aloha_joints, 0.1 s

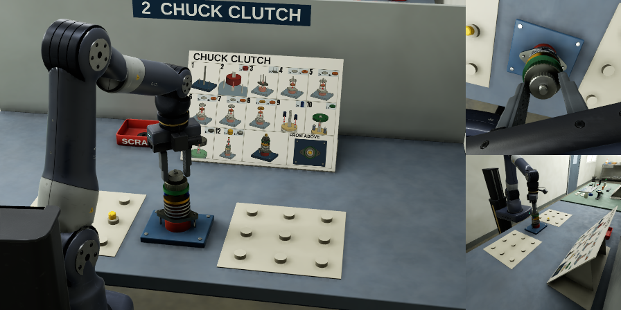R joints 25 21 94 0 65 -52, 418 -164 155, 0 0 -100, 45 -89 0, 41. Torso joints 491. Base. Camera -1091 -385 1012, 88 5 -47, 6 -100 0
[0.434, 0.359, 1.637, 0.007, 1.143, -0.906, 0.37, 0.491, 0.000, 0.000, 0.000]

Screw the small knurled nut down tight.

[0.429, 0.360, 1.637, -0.002, 1.141, -1.377, 0.37, 0.491, 0.000, 0.000, 0.000]
